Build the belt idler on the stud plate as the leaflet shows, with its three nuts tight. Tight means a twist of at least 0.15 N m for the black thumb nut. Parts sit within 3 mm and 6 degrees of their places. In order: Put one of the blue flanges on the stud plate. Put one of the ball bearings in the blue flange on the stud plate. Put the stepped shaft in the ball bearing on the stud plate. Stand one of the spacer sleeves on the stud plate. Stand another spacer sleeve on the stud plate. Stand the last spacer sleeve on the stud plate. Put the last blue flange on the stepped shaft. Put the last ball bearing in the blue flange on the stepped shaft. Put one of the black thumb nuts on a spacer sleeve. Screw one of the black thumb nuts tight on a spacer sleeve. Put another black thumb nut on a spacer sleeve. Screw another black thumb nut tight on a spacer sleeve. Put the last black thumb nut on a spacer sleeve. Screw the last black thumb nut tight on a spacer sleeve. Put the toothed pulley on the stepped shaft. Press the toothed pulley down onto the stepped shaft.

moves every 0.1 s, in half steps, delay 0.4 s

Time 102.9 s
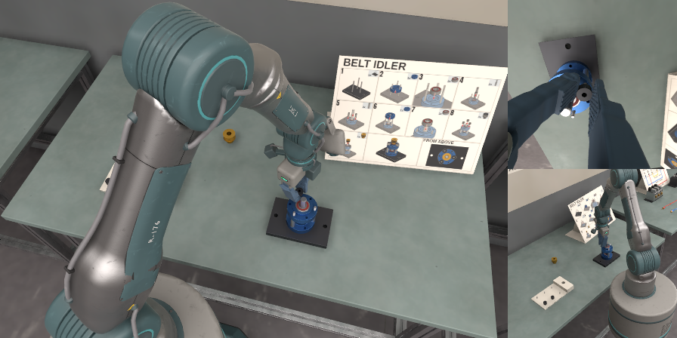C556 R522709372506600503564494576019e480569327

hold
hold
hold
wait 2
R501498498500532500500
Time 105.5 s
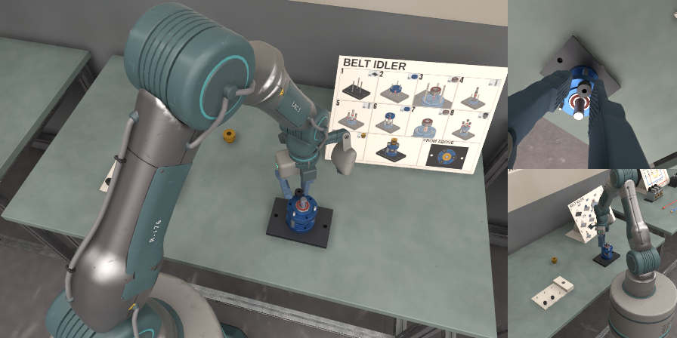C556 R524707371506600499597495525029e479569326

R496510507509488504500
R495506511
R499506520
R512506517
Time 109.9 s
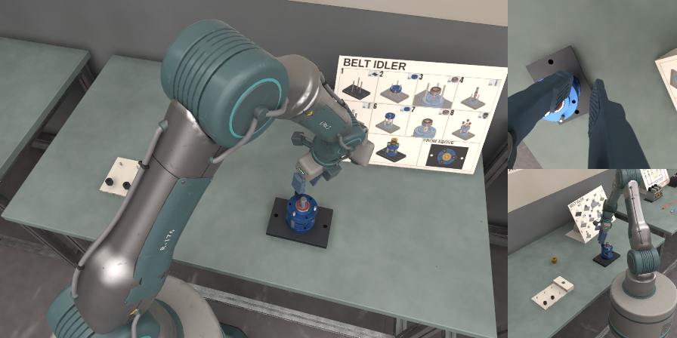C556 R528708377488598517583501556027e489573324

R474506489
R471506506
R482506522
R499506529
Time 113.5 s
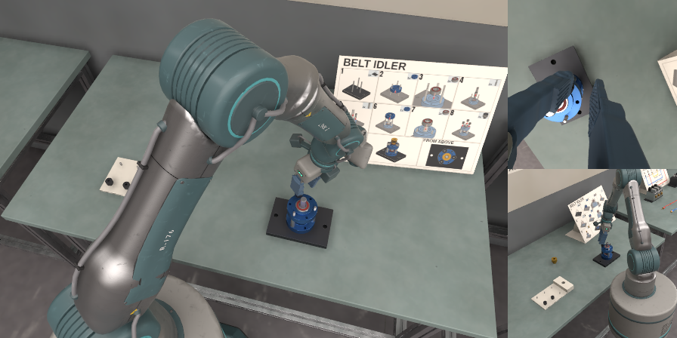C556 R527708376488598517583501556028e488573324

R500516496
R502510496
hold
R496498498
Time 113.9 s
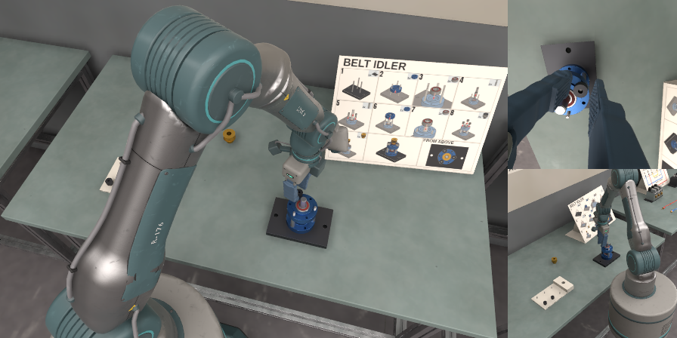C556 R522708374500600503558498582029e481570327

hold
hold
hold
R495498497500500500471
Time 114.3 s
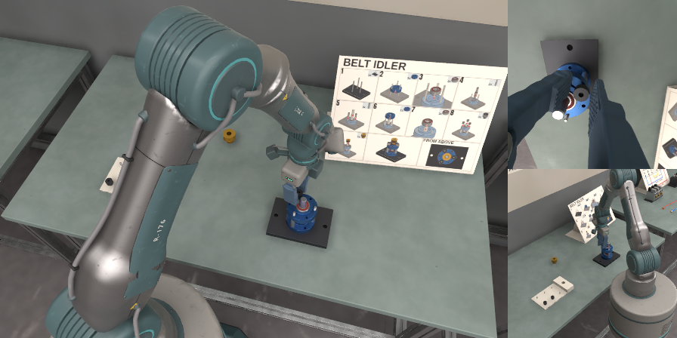C556 R522711373501600501556498583029e482571328

R494498495
hold
R498496499502502501500
R500496500500518500500
R501496498500536500500
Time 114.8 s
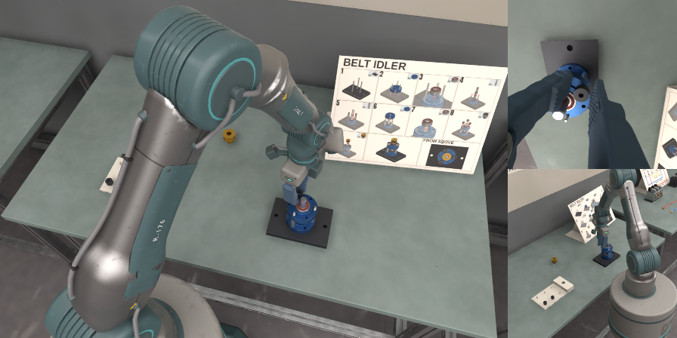C556 R522711373501600501556498583026e482571328

R501496498500546500500
R504496497500546500500
R502496496500536500500
R501496498498522499500
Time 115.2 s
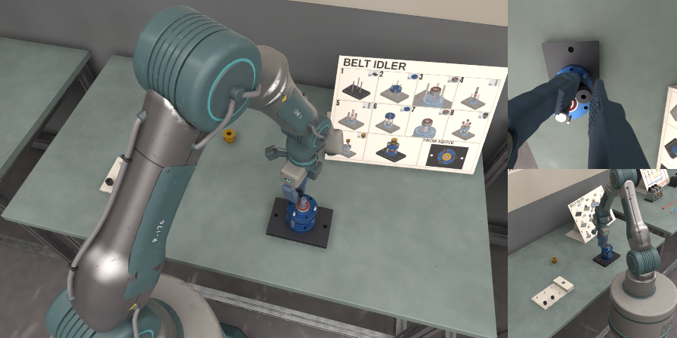C556 R521711373501600502560498580019e482571328

R499496497498510499500
hold
R498496499500502500500
hold
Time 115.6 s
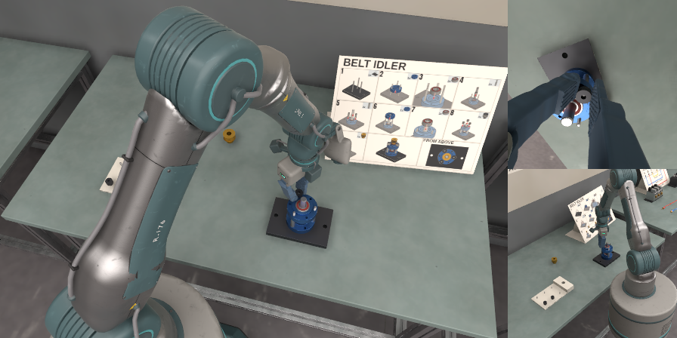C556 R522711373501600502580498560018e482571328

hold
R499496497500518500500
R501496498500536500500
R502496496500542500500
R502496496500538500500
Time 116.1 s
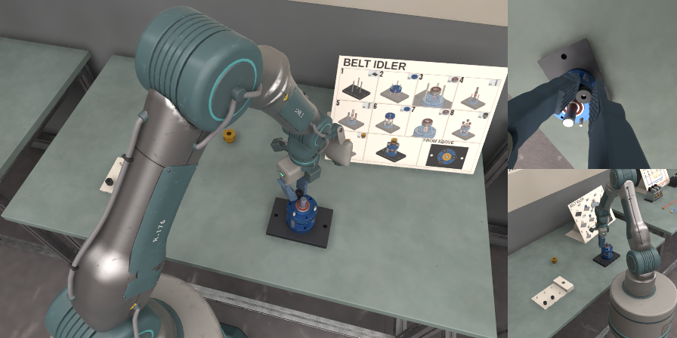C556 R522711373501600501583498556018e482571328

R501496498500528500500
R499496497500518500500
hold
R498496499500504500500
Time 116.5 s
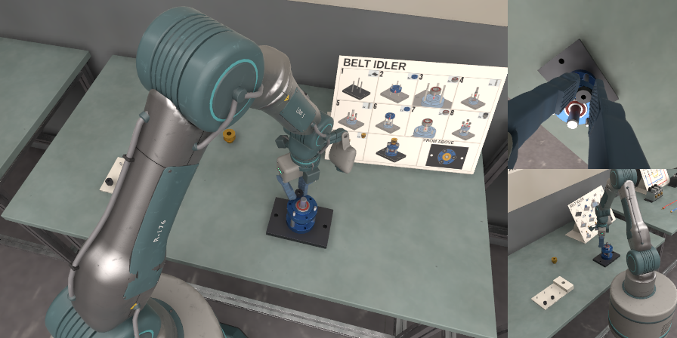C556 R523711372501600501593498537019e482572328

hold
hold
R498496499500500500510
R498496499500500500508
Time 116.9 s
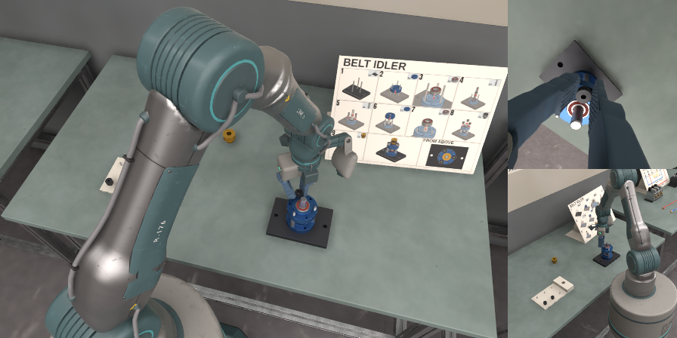C556 R523711372501600501596498527019e483572328

hold
hold
hold
R498498499
R500498500500494500500
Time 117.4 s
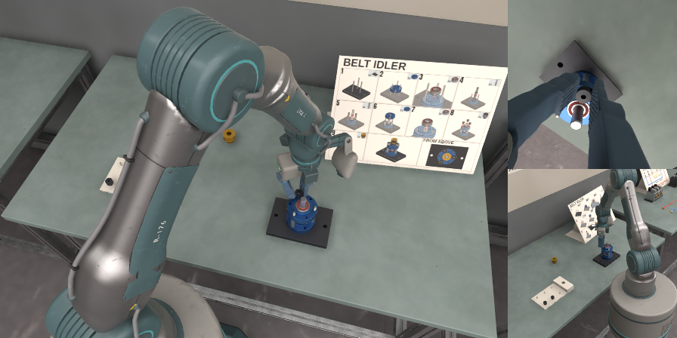C556 R523711372501600501597499526024e483572328

R499498502498462499500
R496496504499424497500
R490496506501402498500
R487496503500404500500
R491498500500438500500
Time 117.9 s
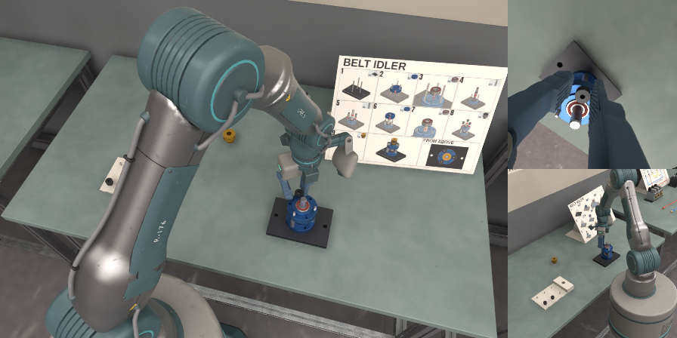C556 R524711372501600501596499527027e483572328

hold
hold
hold
R494498495502500501473
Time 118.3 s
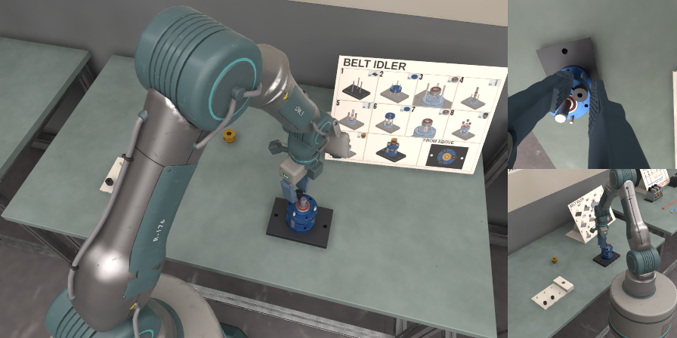C556 R522711374502600501565498576027e482572329

R490498493501500503500
hold
R498496499500504500500
R498496499500516500500
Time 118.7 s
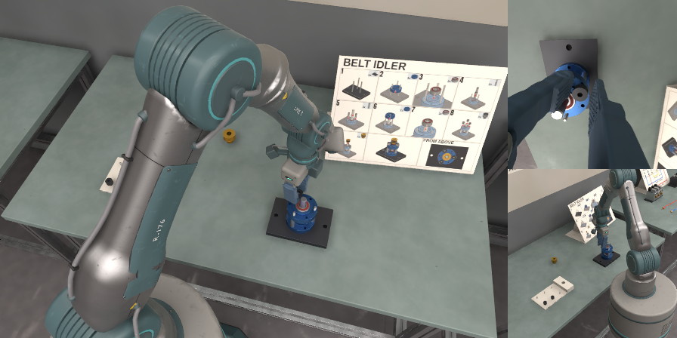C556 R522711374501600501556498583027e482572329

R501496498500532500500
R501496498500544500500
R502496496500548500500
R502496496498550499500
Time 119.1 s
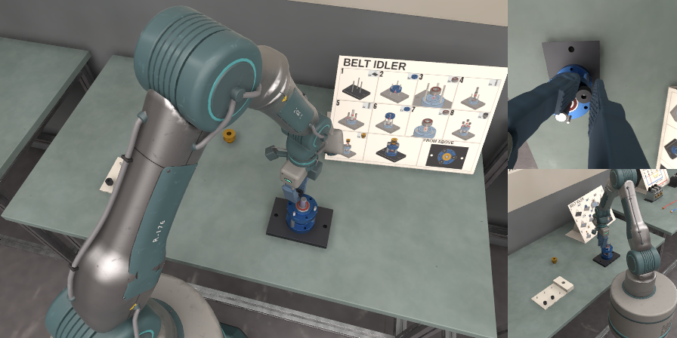C556 R521711373501600502557498582019e482571328

R502496496498550499500
R502496496498546499500
R502496496500544500500
R502496496500536500500
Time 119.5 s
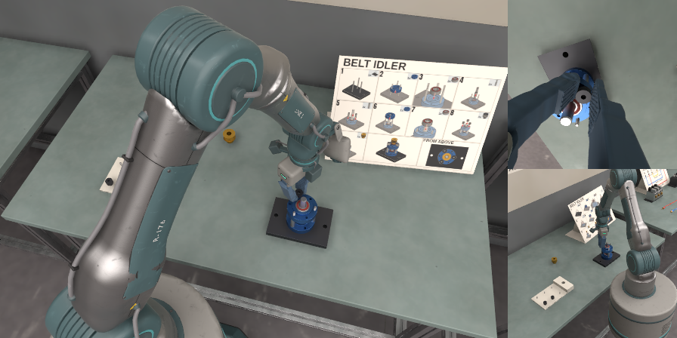C556 R522711373501600502579498561019e482571328

R500496496500526500500
R499496497500514500500
hold
hold
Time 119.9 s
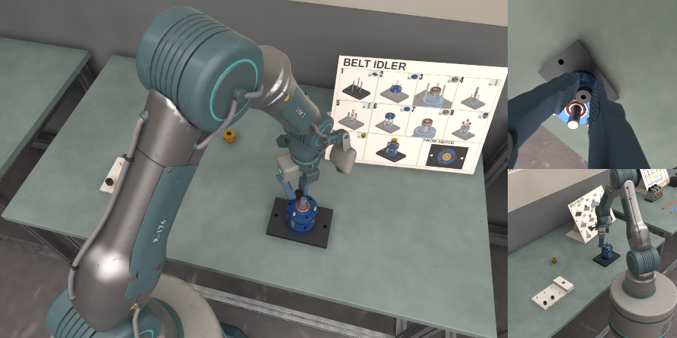C556 R523711372501600501594498534019e482571328

R498496499500500500510
R498496499500500500509
hold
hold
hold
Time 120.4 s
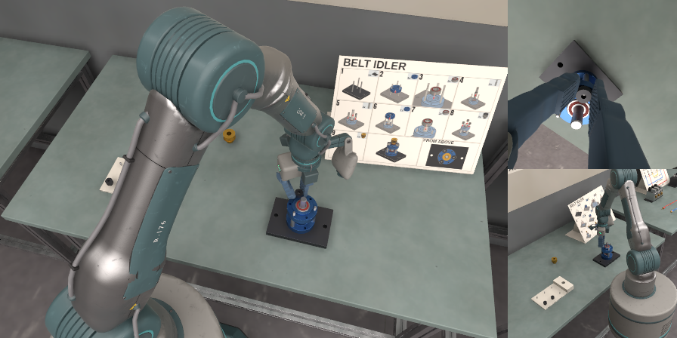C556 R523711372501600501597498525019e483571328

R498498499
R498494499
R491470500500496500500
R476448504500488500500
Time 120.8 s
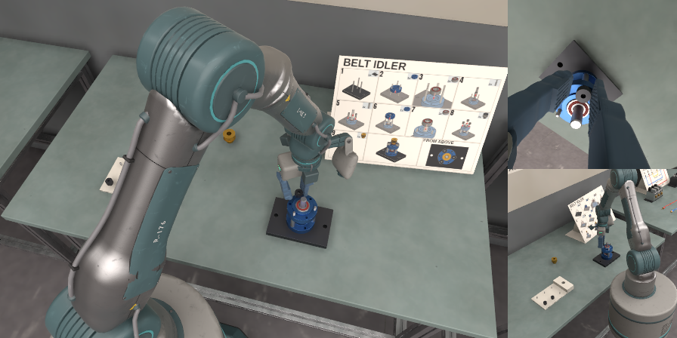C556 R523711372501600501597499525028e483571328

R434452512500470500500
R388470518498454499500
R365494525498446499500
R362506526499444502500
R362514526498444504500
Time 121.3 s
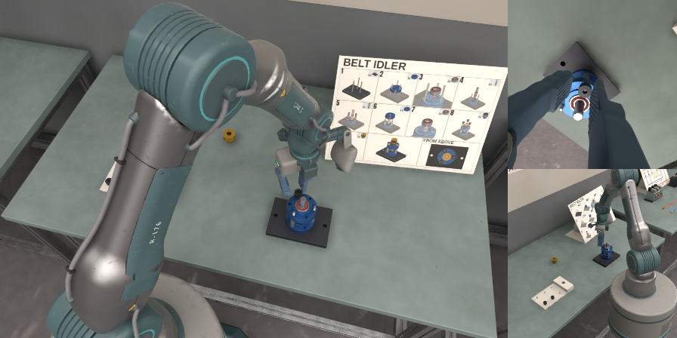C556 R521705373501600501595498531028e480569326

R362516526501444503500
R362518526501444503500
R363518524501444503500
R365518525499444502500
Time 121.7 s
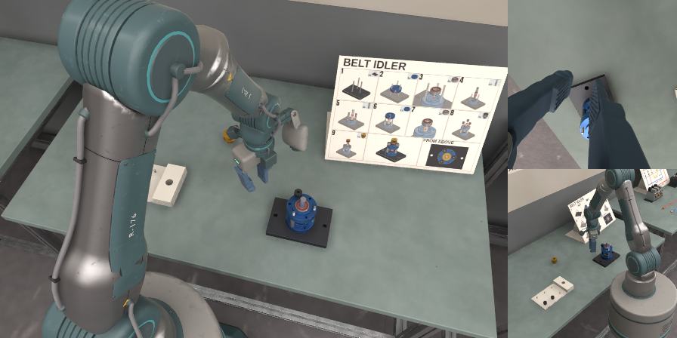C556 R495704378502600501577498564028e467564327

R363518524499444502500
R364518527498444504500
R364520527500444504500
R364522527500444504500
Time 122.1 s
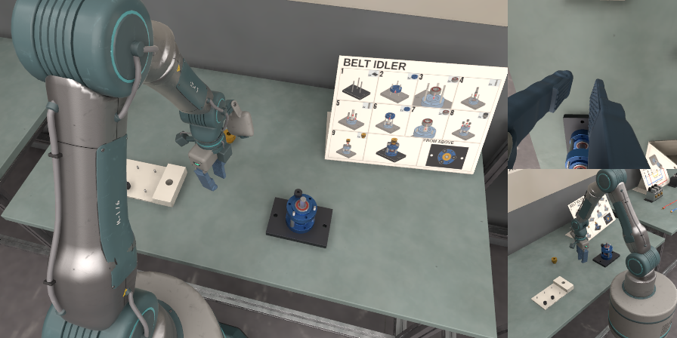C556 R467708383502600501547498588028e454563332

R364522527501444503500
R367524526501444503500
R370528525501448503500
R384532523500464504500
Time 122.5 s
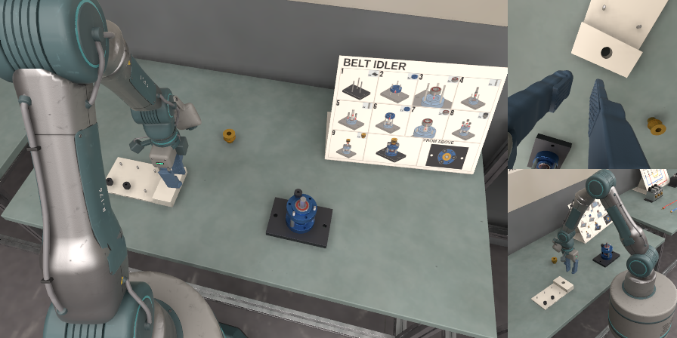C556 R440712388501600500509500600028e441566338

R404536519501482503500
R438536512501496503500
R469532505
R490518502
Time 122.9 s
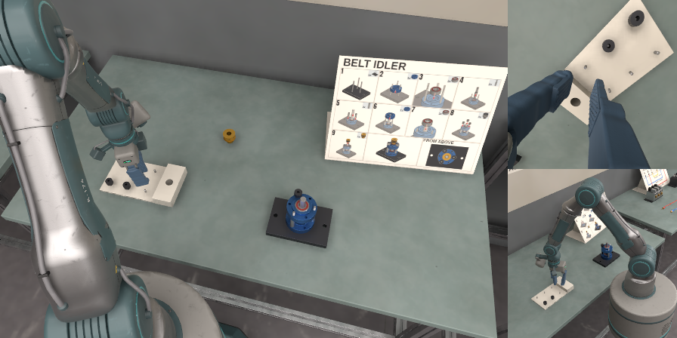C556 R413717393501600500472500596028e425571343

hold
R501498498
hold
hold
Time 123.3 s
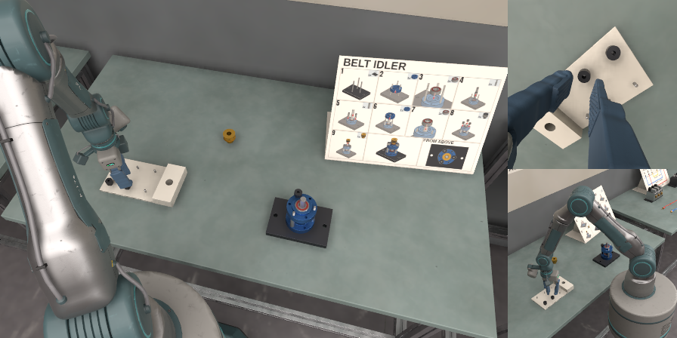C556 R402724396501600500469500595028e416578349

hold
hold
R504498496
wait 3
R504518497
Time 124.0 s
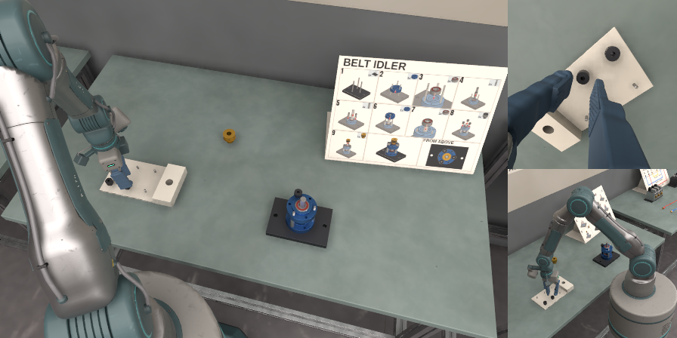C556 R401725396500600500469500595028e416578349

R504536496
R505540494
R503526495
R504512493
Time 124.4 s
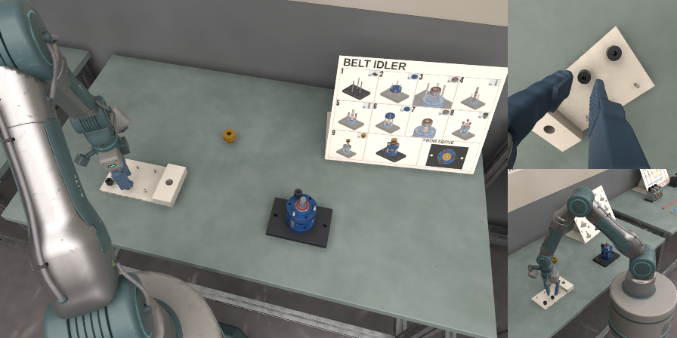C556 R402725396500600500469500595028e416578349

hold
hold
hold
R500498500500500500482
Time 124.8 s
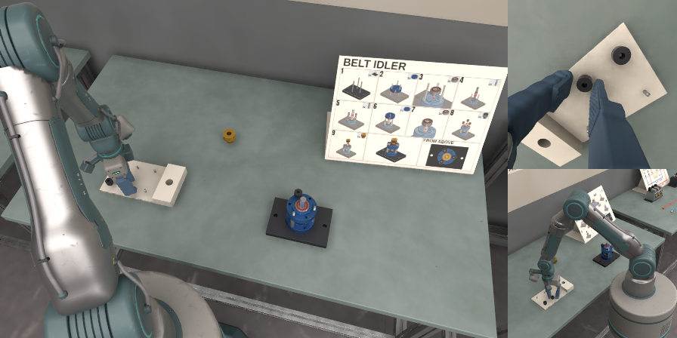C556 R402733395500600500469500595028e416583353

hold
R501498498
hold
hold
hold
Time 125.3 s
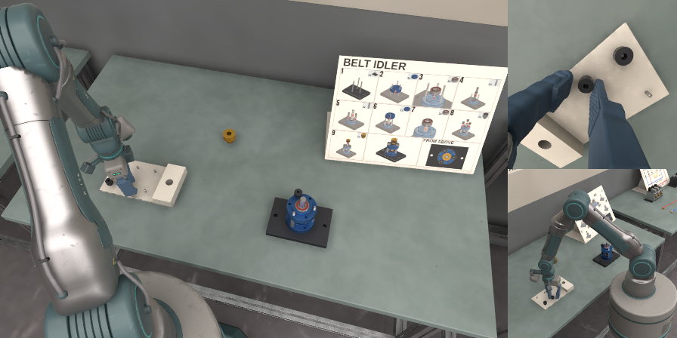C556 R403733395500600500469500595028e415583354

R503492499
R511470496500502500500
R523444494500504500500
R563432482500510500500
R599438471500514500500
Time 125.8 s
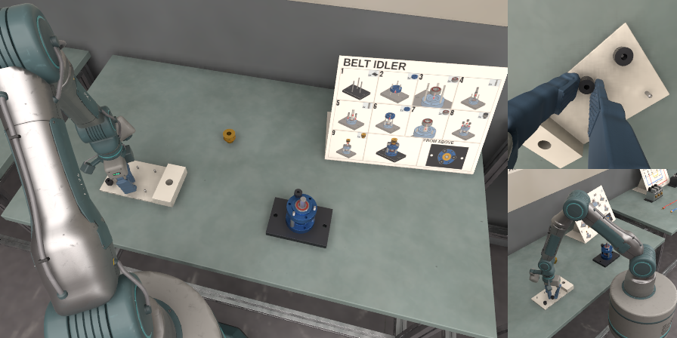C556 R403733395500600500469500595019e415583354

R624450465500518500500
R630458464498520499500
R630464462499520497500
R630466462499518497500
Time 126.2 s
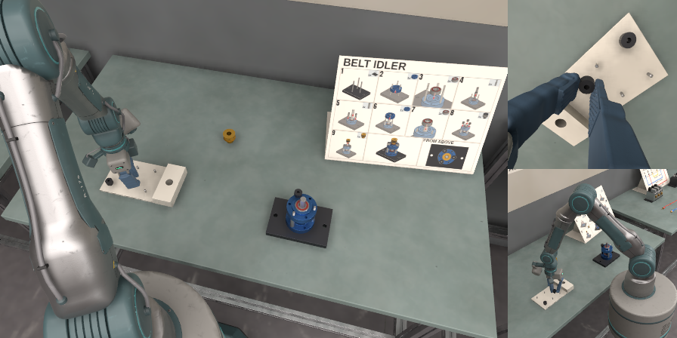C556 R411723393500600500473500596019e420577348

R632468463499518497500
R634470464499518497500
R632470463499518497500
R632470463499518497500
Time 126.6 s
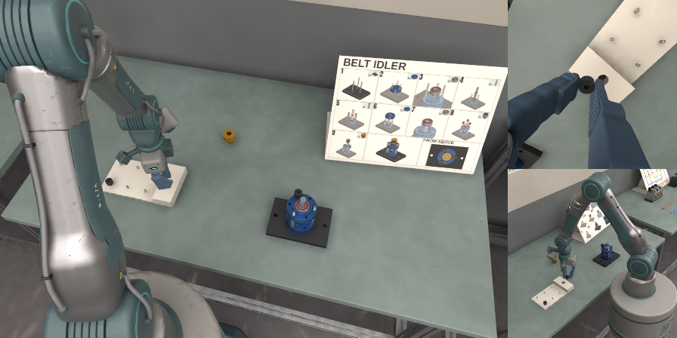C556 R436715386499600501486499599019e436568341

R632468463499518497500
R632468463498518499500
R633468465499518497500
R633470465499518497500
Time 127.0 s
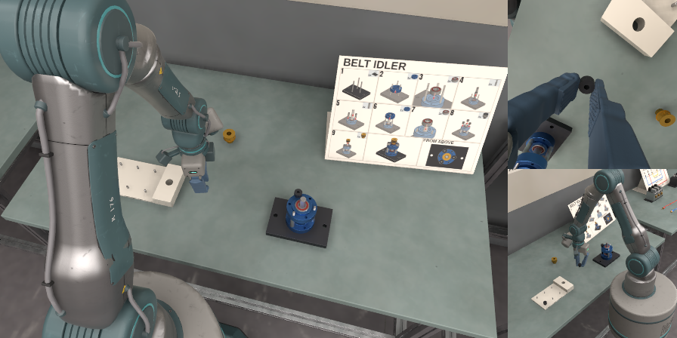C556 R463709380499600501499499600019e450563332

R631472464499518497500
R631474464499520497500
R632482463499520497500
R631490464499518497500
